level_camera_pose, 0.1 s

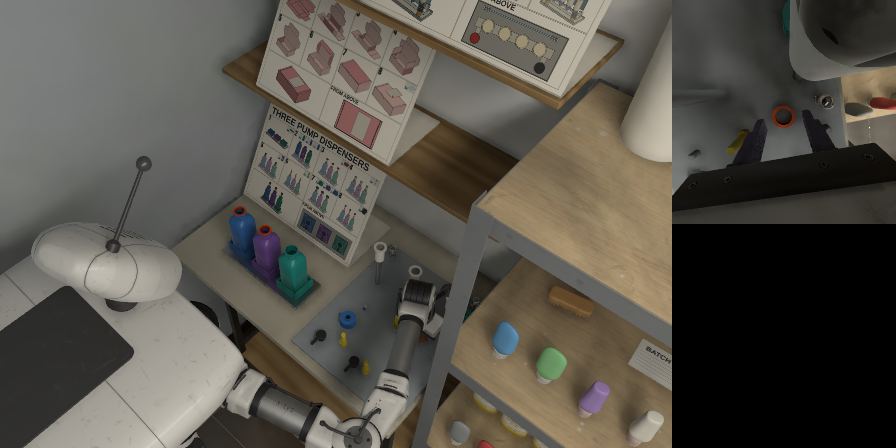R 206 1382 775, 14 98 15, 74 -1 -67, 50. Base. Camera 1423, 0 78 63, 100 1 0
R552845444514598515574499433050 B500500500

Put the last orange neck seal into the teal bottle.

R552849445514598515574499433050
